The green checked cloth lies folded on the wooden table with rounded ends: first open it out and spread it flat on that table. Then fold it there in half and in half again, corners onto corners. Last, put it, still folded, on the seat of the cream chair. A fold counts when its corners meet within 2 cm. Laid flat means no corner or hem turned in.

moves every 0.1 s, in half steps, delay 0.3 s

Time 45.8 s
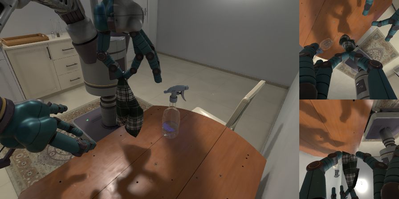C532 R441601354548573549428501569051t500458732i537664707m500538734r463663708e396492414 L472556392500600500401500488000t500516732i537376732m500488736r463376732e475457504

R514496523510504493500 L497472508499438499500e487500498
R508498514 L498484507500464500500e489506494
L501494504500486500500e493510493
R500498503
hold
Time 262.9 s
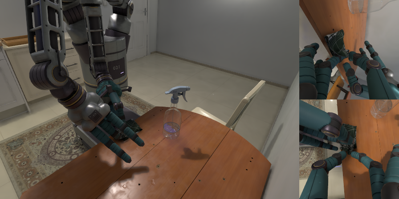C532 R456625386539588527567493426013t500477731i537662709m500518733r463662708e410460430 L466624400542545421522411461000t500512733i537376732m500485737r463376732e429478492

Rt500498502i500504497m500506503r500505496
Rt500501500i500501500m500498500r500500499
Rt500499501i500502498m500504501r500502498
hold
Rm500503501
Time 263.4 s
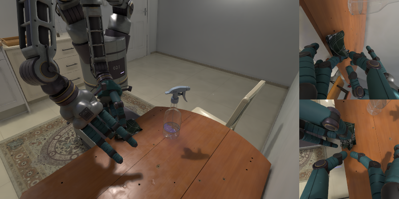C532 R453623384541588524563492423010t500478731i537664707m500517734r463662708e408458430 L466624401543544421522410461000t500512733i537376732m500485737r463376732e429478492

hold
hold
hold
hold
hold
hold
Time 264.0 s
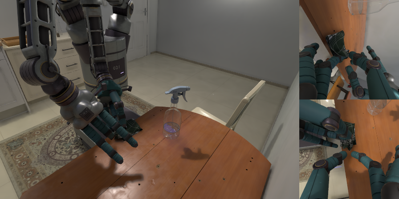C532 R453623384541588524563492423014t500477732i537664706m500520735r463664707e408458430 L466624401543544421522410461000t500512733i537376732m500485737r463376732e429478492

hold
hold
hold
hold
hold
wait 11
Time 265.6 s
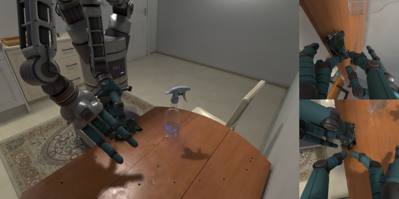C532 R453623384541588524563492423014t500477732i537664706m500520735r463664707e408458430 L466624401543544421522410461000t500512733i537376732m500485737r463376732e429478492

hold
hold
hold
hold
hold
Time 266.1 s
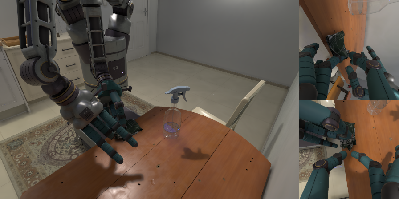C532 R453623384541588524563492423014t500477732i537664706m500520735r463664707e408458430 L466624401543544421522410461000t500512733i537376732m500485737r463376732e429478492

hold
hold
hold
hold
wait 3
R503502509500506500500t500503500m500497500
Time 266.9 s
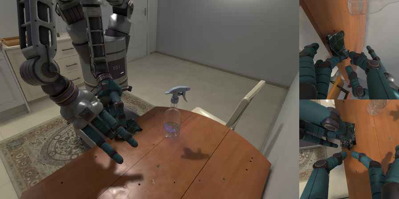C532 R453623384541588524563492423014t500477732i537664706m500520735r463664707e408458430 L466624401543544421522410461000t500512733i537376732m500485737r463376732e429478492

R507502513500510500500t500502500i500499501m500497499r500499501
R510502519499514499500t500506498i500494505m500491497r500494505e489488506 L500500500
R511502520499516499500t500501500i500501500m500499500r500500499e486484505
R511504523499518499500t500504499i500498502m500494498r500497502 L497502500
R511504520499518499500t500500501i500503498m500503502r500504497 L499502501
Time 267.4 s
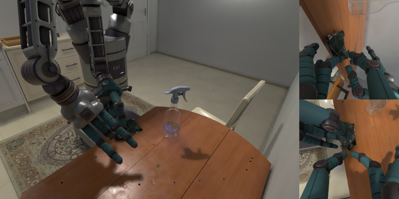C532 R454623385542588522560492420010t500479732i537663707m500517734r463664707e407457431 L466624401543544421522410461000t500512733i537376732m500485737r463376732e429478492

R510506519499514499500t500502499i500499501m500497499r500501500 L500502500
R507510516499510499500t500499501i500502498m500503502r500502498 L500500500
R506516511499506499500i500501499m500502501 L499502499
R503518509 L500502497501500501500
R503520506499500499500r500501499 L500502497
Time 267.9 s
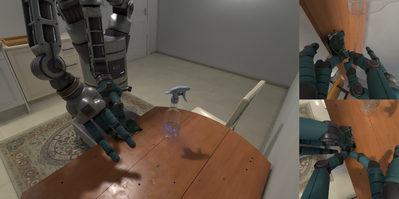C532 R457625390546588515547490412003t500482731i537663708m500514734r463663708e404453433 L466624401543544421522410462000t500512733i537376732m500485737r463376732e429478491

R501518504 L501500499
R501516504497500500500 L500500500
R501512504 L500500497500500500500
R503510503
R503508503499500499500 L500502500
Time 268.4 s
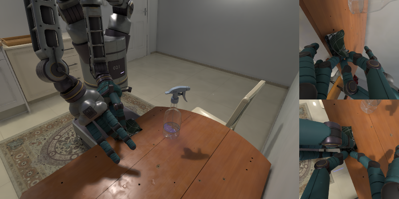C532 R458629391546588514546489412006t500481732i537664706m500516735r463664706e404456431 L466625400542545421522411461000t500512733i537376732m500485737r463376732e429478491

R501506501
hold
hold
hold
Rt500499500
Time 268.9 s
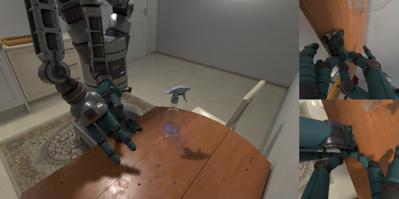C532 R458631391547587513546488412006t500482732i537664706m500516735r463664706e404457430 L466625399542545422522411461000t500512733i537376732m500485737r463376732e429479491

hold
Rt500499501
hold
hold
hold
Rt500498501
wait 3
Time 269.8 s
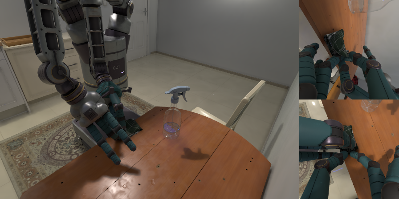C532 R458630391547587513546489412006t500481732i537664706m500516735r463664706e404457430 L466625399542545421522411461000t500512733i537376732m500485737r463376732e429479491

hold
hold
hold
hold
hold
Rt500498501
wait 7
Rt500497501
hold
hold
hold
hold
hold
hold
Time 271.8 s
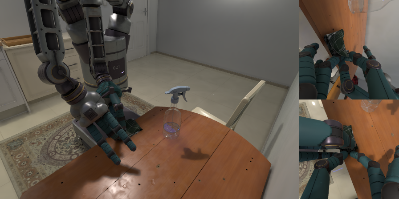C532 R458630391547587513546489412007t500481732i537664706m500516735r463664706e404457430 L466625399542545422522411461000t500512733i537376732m500485737r463376732e429478491

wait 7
Rt500498501
Rt500495501m500503500
R503506500501496501500t500489501m500509500
R504506499504490504500t500481501m500513500 L500500500
R506504497506488503500t500480501m500511500
R504506499504490504500t500482501
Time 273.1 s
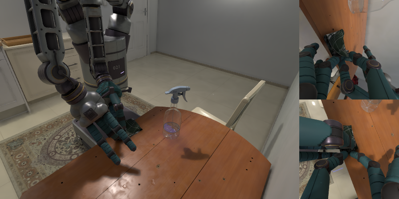C532 R458631390547587513546489412011t500479731i537664706m500519734r463664706e404457430 L466625399542545422522411461000t500512733i537376732m500485737r463376732e429478491

R501506499503492503500 L500500500
R504502499503492503500
R504500496501492501500t500500501 L500500500
R506500497501494501500t500504500 L500500500
R506502497501494501500t500508500
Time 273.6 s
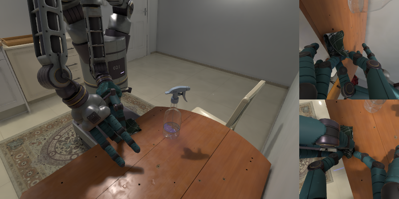C532 R459631389542588521554494416043t500458732i537664706m500530735r463664706e411461429 L466625398542545422522411461000t500512733i537376732m500485737r463376732e429478491

R506500497501494501500t500509499 L500500500
Rt500508499
R503502497t500508499 L500502500
Rt500508499e494504497 L500502500
R504502499497500500500t500508498 L500500500501500499500
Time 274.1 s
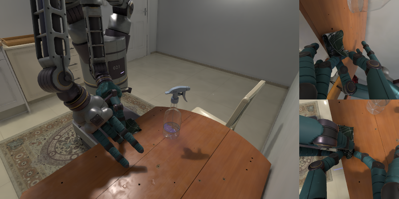C532 R460631388540588525558497419038t500463733i537664706m500530735r463664706e414463429 L466625398542545421522411461000t500512733i537376732m500485737r463376732e429479491

Rt500509498 L501500501
L501500501500500500500
Rt500510498
R504502496497500497500t500510497
Rt500510497
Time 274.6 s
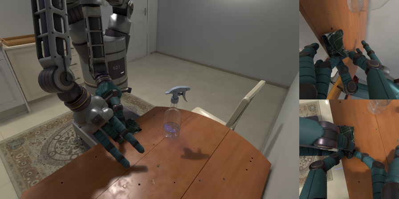C532 R460631389539588526559498419037t500465733i537664706m500530735r463664706e414464429 L466625397543546422522411460000t500512733i537376732m500485737r463376732e429479491

Rt500511497
hold
Rt500511497
Rt500512496
hold
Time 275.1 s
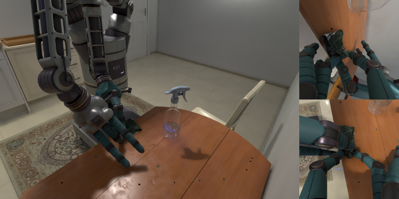C532 R460631389539588526559498419036t500465733i537664706m500530735r463664706e414464429 L466625397543545422522411460000t500512733i537376732m500485737r463376732e429479491

Rt500513496
hold
R506502494t500513496
hold
Rt500514496
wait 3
Rt500514495
hold
Rt500515495
hold
hold
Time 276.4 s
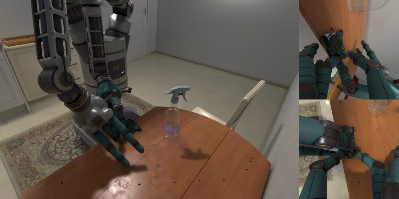C532 R460631389539588527559498419035t500466732i537664706m500530735r463664706e414464429 L466625397543545422522411460000t500512733i537376732m500485737r463376732e429479491

hold
hold
Rt500515495
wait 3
Rt500516495
hold
hold
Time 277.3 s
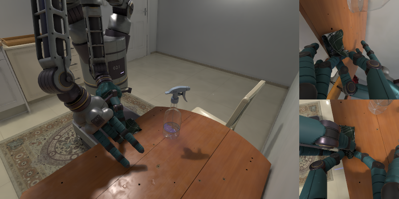C532 R460631389539588527559498419034t500467732i537664706m500530735r463664706e414464429 L466625397543545422522411460000t500512733i537376732m500485737r463376732e429479491

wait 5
Rt500516495
hold
hold
hold
hold
Rt500517495
hold
hold
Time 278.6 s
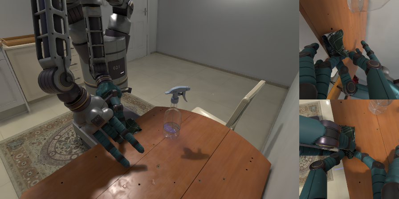C532 R460631389539588527559498419034t500467732i537664706m500530735r463664706e414464429 L466625397543545422522411460000t500512733i537376732m500485737r463376732e429479491

hold
hold
hold
hold
hold
hold
Rt500516495
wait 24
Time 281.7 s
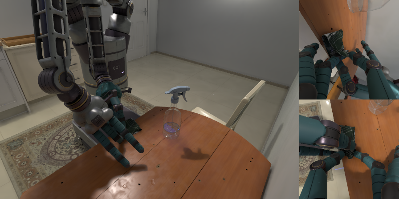C532 R460631389539588527559498419034t500468732i537664706m500530735r463664706e414464429 L466625397543545422522411460000t500512733i537376732m500485737r463376732e429479491

hold
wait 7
R503498497489502491500t500515495m500501500 L500500503
R501496501483506483500t500509497m500499500 L501498504
R496496501482520479500t500506498i500498502m500495498r500498502 L503496506
R494498500486536480500i500493506m500493498r500493506 L506496506
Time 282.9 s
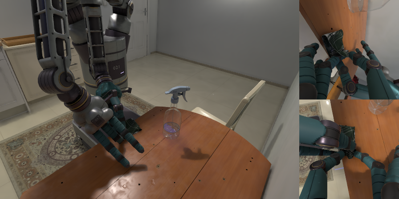C532 R460631390541588525559495419034t500468732i537664706m500530735r463664706e413463429 L466625397543545422522411460000t500512733i537376732m500485737r463376732e429479491

R494500500492546483500t500506498i500492507r500491507 L508498506
R496502501495548486500t500506499i500493506r500491507e410490493 L508498506
R500504503497544489500i500494505r500493506 L506498506
R503504506496538490500i500496503r500495504 L506498506
R507504507496526490500r500496503 L507498507
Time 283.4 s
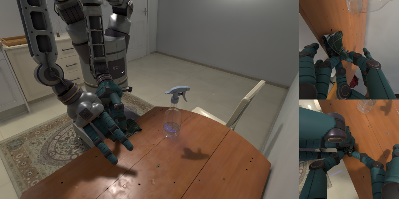C532 R456630389555583502530483406030t500466732i537656714m500523733r463655714e393457428 L467624399543545422522411460000t500512733i537376732m500485737r463376732e430478491

R508504509493516490500i500498501r500496503e445514492 L507498507
R510506507494508491500t500506499i500496502m500498500r500497502e461514491 L506500506
R511506509494504494500t500506498i500494504m500497499r500494504 L503500506
R513506507493498496500t500506499i500491506m500496499r500493504
R514504506492492497500t500506499i500492505m500496499r500494504 L501500504
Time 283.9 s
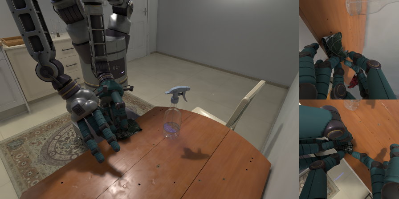C532 R455630390558581491514479403025t500469731i537650718m500522733r463648719e380456428 L468623400543545422522411460000t500512733i537376732m500485737r463376732e431477492

R516504502492480500500t500506500i500493504m500496499r500495503
R518504499493470501500t500506499i500495503m500495498r500495503
R518504496494460500500t500506499i500495503m500496499r500495503
R518504496496460501500t500503500i500499501m500502501r500499501
R513504496497474500500i500504498m500504502r500504497
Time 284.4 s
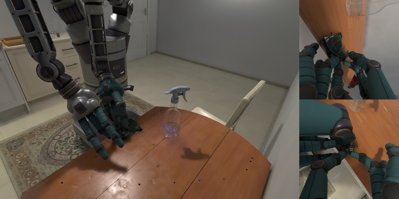C532 R456630392558581496527476407016t500473730i537640724m500517731r463640724e382457428 L468623400543545422522411460000t500512733i537376732m500485737r463376732e431476492

R510504499497490500500i500507496r500507495
Ri500507495m500501501r500508495
Ri500506496
Rr500504498
L501502501
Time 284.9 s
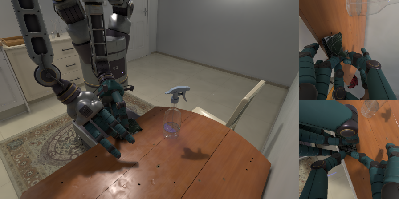C532 R457630392557582508546476414018t500473731i537644722m500519732r463644721e390458427 L468623400543545422522411460000t500512733i537376732m500485737r463376732e431476492

Rt500504500i500501499
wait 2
Rt500505499m500499500
Ri500501500
hold
Rm500499500
hold
Rt500505499
hold
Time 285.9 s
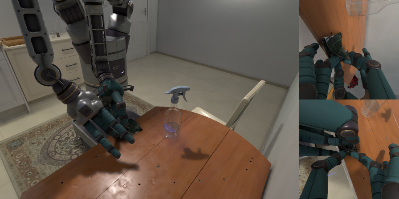C532 R457630392557582507546476414017t500473731i537649718m500518733r463648719e389458427 L468623400543545422522411460000t500512733i537376732m500485737r463376732e431477492

hold
hold
hold
hold
hold
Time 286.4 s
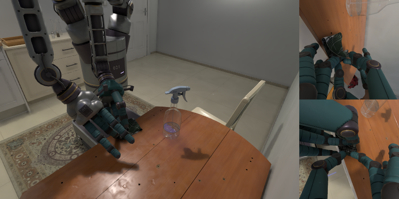C532 R457630392557582507546476414016t500473731i537649719m500517733r463648719e389458427 L468623400543545422522411460000t500512733i537376732m500485737r463376732e431477492

hold
Rt500505499
hold
hold
hold
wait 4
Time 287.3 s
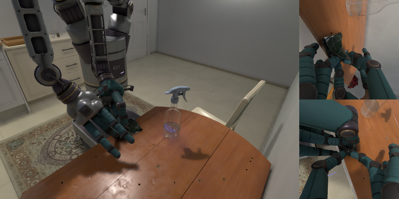C532 R457630392557582507546476414016t500473731i537649719m500517733r463648719e389458427 L468623400543545422522411460000t500512733i537376732m500485737r463376732e431477492

hold
hold
hold
hold
hold
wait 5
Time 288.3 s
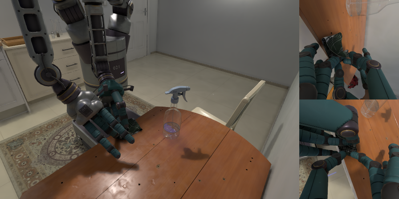C532 R457630392557582507546476414016t500473731i537649719m500517733r463648719e389458427 L468623400543545422522411460000t500512733i537376732m500485737r463376732e431477492

hold
hold
hold
hold
hold
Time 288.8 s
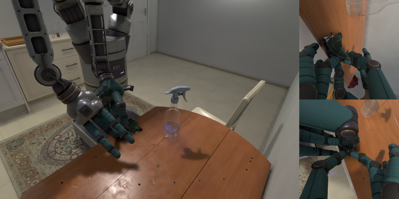C532 R457630392557582507546476414016t500473731i537649719m500517733r463648719e389458427 L468623400543545422522411460000t500512733i537376732m500485737r463376732e431477492

hold
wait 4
R509504497503498503500
R510504496508496509500
R513504493510494513500t500505499i500499500m500499500
R511502492507494513500
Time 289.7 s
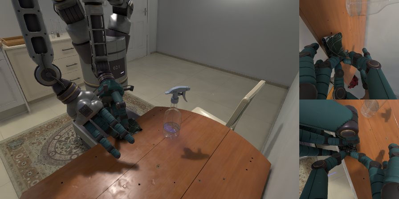C532 R457630392556582508546477414016t500473731i537649719m500517733r463648719e391458427 L468623400543545422522411460000t500512733i537376732m500485737r463376732e431477492

R510502493504494510500t500504499i500504497m500501500r500504497
R509502492500494508500t500501499i500511492m500506501r500511492
R510502493498496507500t500498500i500514489m500510502r500515488
R510502493497498506500t500499500i500511491m500507502
R507502493497498503500t500497499m500508501
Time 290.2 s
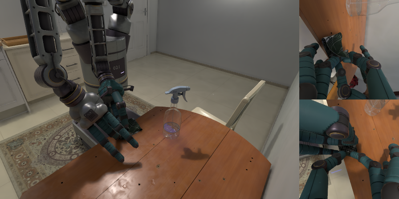C532 R459630391546587519554489416021t500471732i537655714m500520733r463656714e404459429 L468623400543545422522411460000t500512733i537376732m500485737r463376732e431476492

R509502494499496501500t500499499m500504500
R507502496500494500500t500497499m500506500
R507502496500494500500t500499499m500503500
R506502497t500498499m500504500
R504500499499498501500e500504497
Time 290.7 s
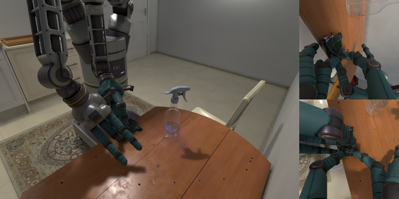C532 R460630389543588521557492418038t500464732i537664707m500530734r463664707e409460429 L469623400543545422522411460000t500512733i537376732m500485737r463376732e431476492

R501494499500500500500
R500488497501500501500t500501499
R494478494503496503500t500502499i500499500m500497499r500499501
R492472489503490503500t500505499i500493505m500492498r500493506
R483468480503486503500t500505499i500490508m500491498r500490508
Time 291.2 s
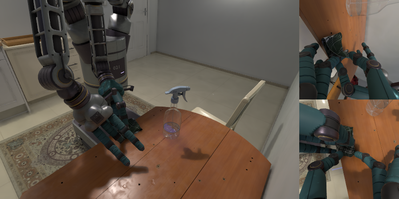C532 R460629388542588523558493419042t500463731i537664707m500533734r463664707e410461429 L469623400543545422522411460000t500512733i537376732m500485737r463376732e431476492

R478472474503486503500t500501501i500503498m500502501r500502498
R475478474501488501500t500502500i500504498m500499500r500503497
R478484480500490500500t500499501i500507495m500506502r500507494
R486492488
R494496497500498500500
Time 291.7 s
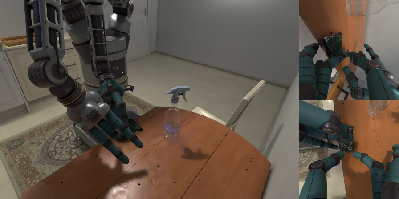C532 R456622383537588528566496425034t500466731i537662709m500528733r463661709e411461430 L468623400543545422522411460000t500512733i537376732m500485737r463376732e431476492

Ri500502498
hold
hold
hold
hold
hold
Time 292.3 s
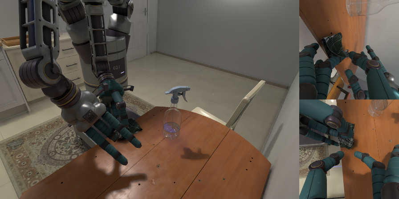C532 R454621382537588529568496427038t500466732i537662709m500532735r463664707e411461429 L469623400543545422522411460000t500512733i537376732m500485737r463376732e431476492

hold
hold
hold
hold
hold
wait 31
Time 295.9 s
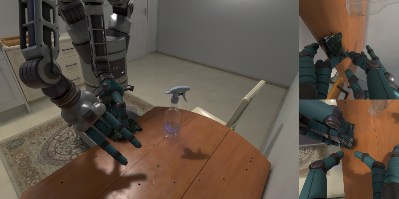C532 R454621382537588529568496427038t500466732i537662709m500532735r463664707e411461429 L469623400543545422522411460000t500512733i537376732m500485737r463376732e431476492

hold
hold
hold
hold
hold
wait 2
